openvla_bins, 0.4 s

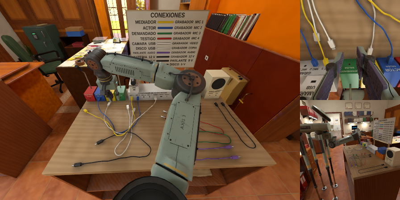R -207 -15 629, 1 59 81, -100 -1 2, 28. Base. Head 0 41. Camera 506, 0 -75 -66

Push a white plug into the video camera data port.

88 130 152 129 129 129 60 128 128 128 128 128
